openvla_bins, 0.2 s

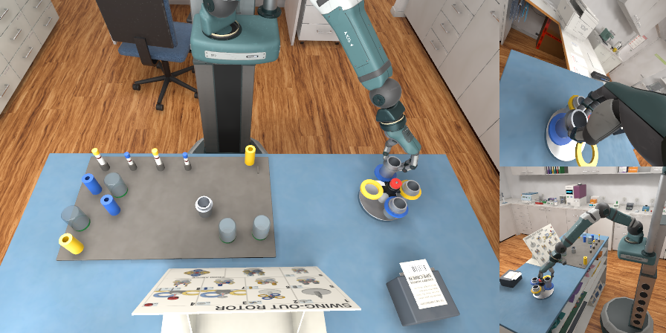R 440 -16 901, -3 59 81, 77 53 -36, 35, tips 16 22 124, 22 71 125, 4 71 125. Base. Camera 862, 4 -56 -83

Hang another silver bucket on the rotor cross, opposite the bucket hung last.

128 136 140 128 128 128 53 128 128 128 128 128 128 128 128 128 128 128 128
